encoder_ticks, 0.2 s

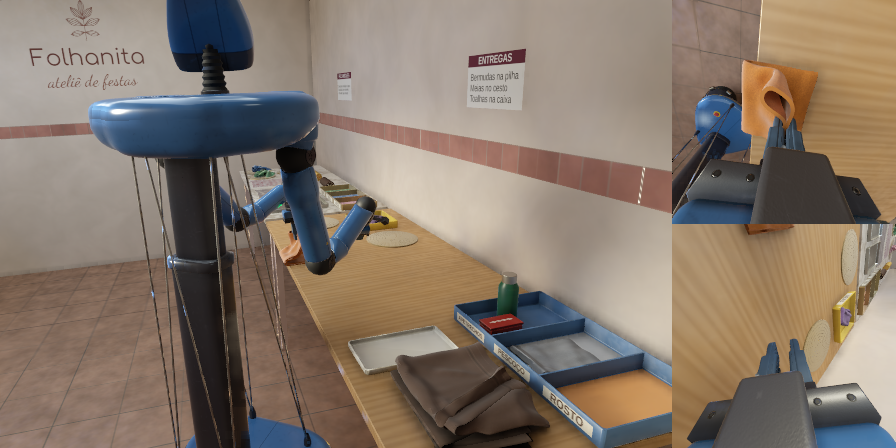R joints 13 9 108 28 -80 -126, 606 -227 140, 63 34 -70, 62 33 72, 18. L joints -15 35 74 3 -105 52, 621 59 104, 4 -7 -100, 59 -81 8, 6. Torso joints 675. Base. Camera -1157 -808 720, 90 35 -28, 35 -94 -4
2192,2152,3272,2370,1136,610,18,1878,2444,2885,2084,853,2639,6,675,0,0,2048

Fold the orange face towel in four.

2192,2152,3272,2370,1136,610,18,1866,2466,2827,2064,869,2645,6,675,0,0,2048
